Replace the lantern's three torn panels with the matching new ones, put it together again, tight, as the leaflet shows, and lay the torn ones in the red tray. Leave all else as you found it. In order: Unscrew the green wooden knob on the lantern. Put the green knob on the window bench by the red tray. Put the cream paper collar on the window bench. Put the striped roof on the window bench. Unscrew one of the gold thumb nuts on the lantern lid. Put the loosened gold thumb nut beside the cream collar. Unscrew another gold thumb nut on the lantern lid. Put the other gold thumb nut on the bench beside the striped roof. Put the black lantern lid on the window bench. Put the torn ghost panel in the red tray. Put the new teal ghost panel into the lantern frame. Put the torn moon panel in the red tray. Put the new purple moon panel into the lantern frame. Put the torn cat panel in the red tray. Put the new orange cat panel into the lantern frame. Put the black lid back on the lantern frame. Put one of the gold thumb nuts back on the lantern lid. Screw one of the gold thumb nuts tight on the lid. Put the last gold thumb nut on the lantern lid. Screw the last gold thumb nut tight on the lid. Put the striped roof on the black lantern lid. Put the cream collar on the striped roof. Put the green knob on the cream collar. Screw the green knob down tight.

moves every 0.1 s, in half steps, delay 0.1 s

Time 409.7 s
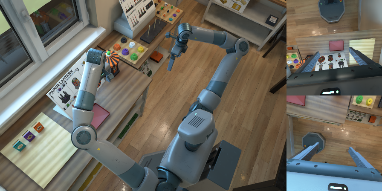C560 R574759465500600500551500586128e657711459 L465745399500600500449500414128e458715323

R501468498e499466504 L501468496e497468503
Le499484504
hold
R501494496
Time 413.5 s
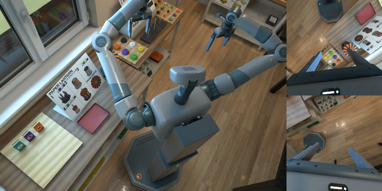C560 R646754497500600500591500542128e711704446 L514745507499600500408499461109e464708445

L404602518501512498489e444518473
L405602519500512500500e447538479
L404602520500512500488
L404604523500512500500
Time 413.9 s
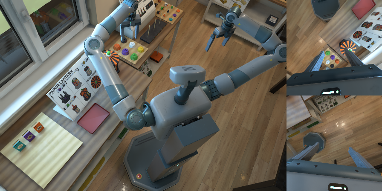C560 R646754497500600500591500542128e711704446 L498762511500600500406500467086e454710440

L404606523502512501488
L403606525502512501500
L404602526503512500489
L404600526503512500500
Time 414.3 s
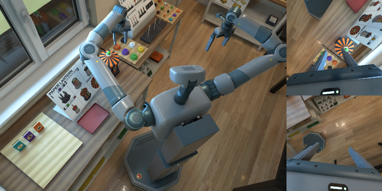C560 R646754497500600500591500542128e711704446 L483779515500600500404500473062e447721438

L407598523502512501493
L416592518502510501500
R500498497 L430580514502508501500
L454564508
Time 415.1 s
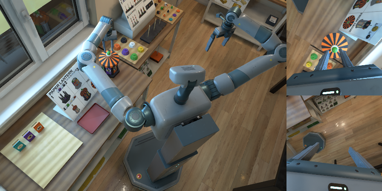C560 R646754497500600500591500542128e711704445 L463805521500600500402500482044e442737438

hold
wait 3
L500498494
hold
hold
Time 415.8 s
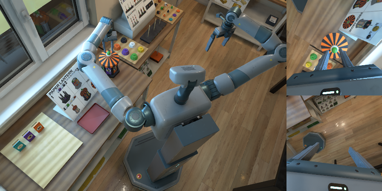C560 R646754497500600500591500542128e711704446 L463805521500600501402500482044e442737438

hold
L497518497
L496538499
L494544498
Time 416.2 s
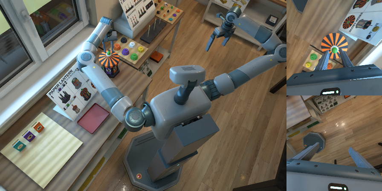C560 R646754497500600500591500542128e711704446 L463806521500600501402500482044e442737437

L497536497
L498520496500502500500
hold
hold
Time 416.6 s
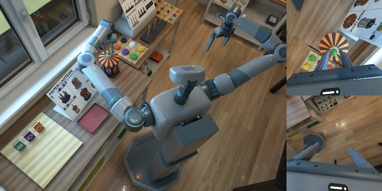C560 R646754497500600500591500542128e711704446 L462812521500600500402500482044e442741438

hold
L500498497500500500460
L498498499500500500460
L497498497500500500472
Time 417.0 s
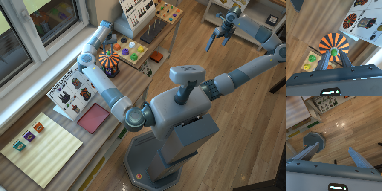C560 R646754497500600500591500542128e711704446 L462813521500600500402500483028e442741438

L497498497
hold
hold
L497498497500456500500
L497498497500412500500
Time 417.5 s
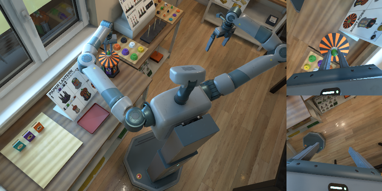C560 R646754497500600500591500542128e711704446 L462813521500600500402500483027e442741438

L497498497500376500500e506490502
L497498497500362500500
L494498498500358500500
L494498498500356500500
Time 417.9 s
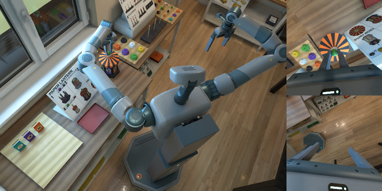C560 R646754497500600500591500542128e711704445 L463813521500600500425500434027e442740438

L494498498500356500500
L494498498502356501500
L493498496502356501500
L494498495500356500500
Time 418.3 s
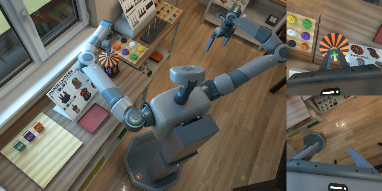C560 R646754497500600500591500542128e711704445 L463812521500600500494500400027e442739438

L494500495500356500500
L494500495499358502500
L495500496499358502500
L495500496499358502500e509488505
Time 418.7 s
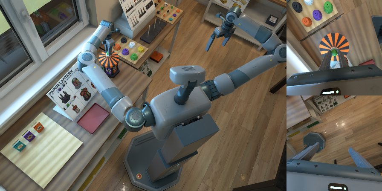C560 R646754497500600500591500542128e711704445 L463812521500600500567500426027e442738438

L497500495499356502500
L497500495499356502500
L497500495499356502500
L498500493499358502500
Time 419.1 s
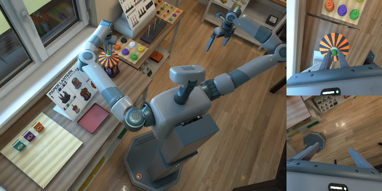C560 R646754497500600500591500542128e711704446 L462812521500600500600500495027e443736438

L498500493499358502500
L498500493499358502500
L499500492499356502500
L501500493499356502500e512486508
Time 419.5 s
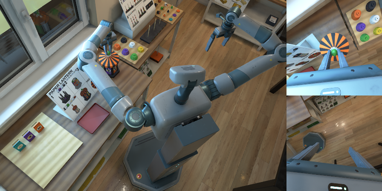C560 R646754497500600500591500542128e711704446 L462812522501600500574500567027e443735438

L501500493499356502500
L500500494498358499500
L500500494498358499500
L500500494498358499500
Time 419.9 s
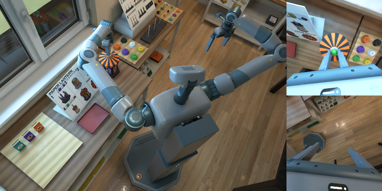C560 R646754497500600500591500542128e711704445 L462812521500600500504500600027e444732438

L500500494500358500500
L500500497500364500500
L500500497500402500500
L500500497500444500500
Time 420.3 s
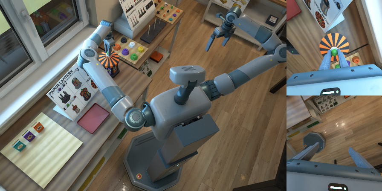C560 R646754497500600500591500542128e711704446 L462812521500600500432500574027e444731438

hold
hold
hold
hold
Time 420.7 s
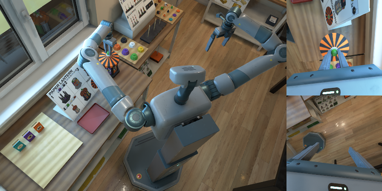C560 R646754497500600500591500542128e711704446 L462812521500600500417500555027e445730438

L498500499500500500514
L498500499500500500511
hold
hold
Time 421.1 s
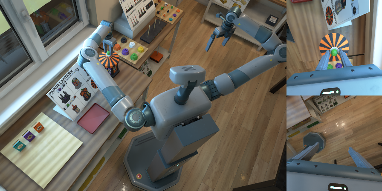C560 R646754497500600500591500542128e711704446 L462813521500600500416500555038e445730439

L498498496500526500500
L498498496500570500500
L500498497500610500500
L500498497500636500500
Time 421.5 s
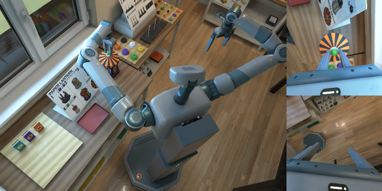C560 R646754497500600500591500542128e711704445 L462813521500600500424500565038e445731439

L500496497500644500500
L498498496500648500500
L498498496500650500500
L498498496500650500500
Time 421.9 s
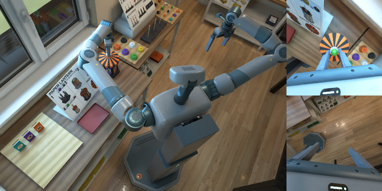C560 R646754497500600500591500542128e711704446 L462812521500600500491500600038e444733439

L500498497500650500500e503510505
L500498497500648500500
L500498497500648500500
L500498497500650500500
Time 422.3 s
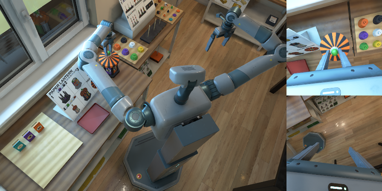C560 R646754497500600500591500542128e711704445 L462813521500600499567501574038e443734438

L498500496500650500500
L500498497500650500500
L500498497500648500500
L500498497498648499500
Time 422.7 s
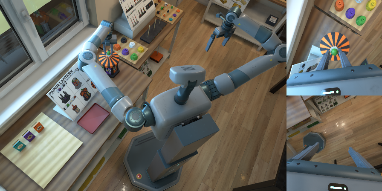C560 R646754497500600500591500542128e711704446 L462813521499600500600501500038e443736438

L501498496498650499500
L500498497500650500500
L500498497500650500500
L500498497501650498500e503504505
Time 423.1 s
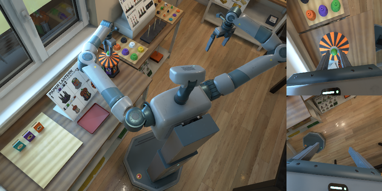C560 R646754497500600500591500542128e711704446 L462813521499600500567500426038e442738438

L500498497500650500500
L500498497500648500500
L500498497500648500500
L500498497500648500500
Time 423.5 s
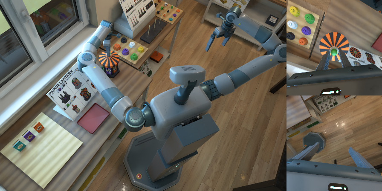C560 R646754497500600500591500542128e711704445 L462812521499600501490501400038e442739438

L498498496500624500500
L498498496500580500500
L498500496500540500500
hold
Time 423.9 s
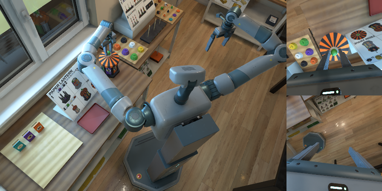C560 R646754497500600500591500542128e711704445 L462812521500600501428500431038e442740438

L500498497
hold
L500498497500500500462
hold
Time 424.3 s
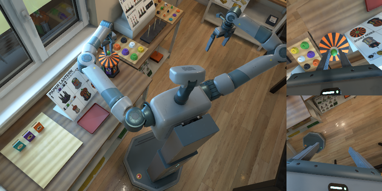C560 R646754497500600500591500542128e711704445 L462813521500600501424500435038e442740438

hold
hold
L498498496500476500500
L498498496500434500500
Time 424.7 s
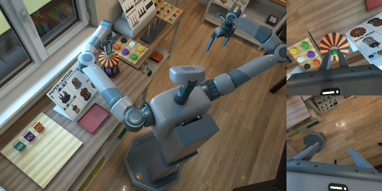C560 R646754497500600500591500542128e711704445 L462812521500600501424500435027e442740438

L498498496500396500500
L498498496500374500500
L498498496500364500500
L497498495500362500500e506490505
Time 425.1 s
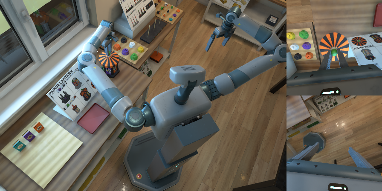C560 R646754497500600500591500542128e711704445 L463812521500600500459500409027e442740438

L497498495500360500500
L497498495500360500500
L497498495500360500500
L498498496500360500500
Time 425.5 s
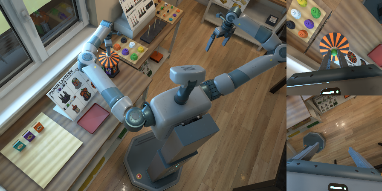C560 R646754497500600500591500542128e711704445 L463812521500600500534500406027e442738438

L500498494500360500500
L500498494500360500500
L498498493500360500500
L498498493500360500500
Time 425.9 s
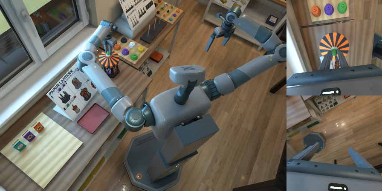C560 R646754497500600500591500542128e711704445 L463812521500600500590500456027e442737438

L500498494499360502500
L500498494499360502500e512486508
L501498496499360502500
L500498494499360502500
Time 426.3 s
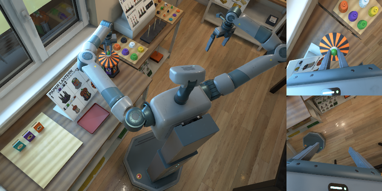C560 R646754497500600500591500542128e711704445 L462812521500600500595500532027e442736438

L500498494499360502500
L500498494500360500500
L500498494500360500500
L501500496500360500500
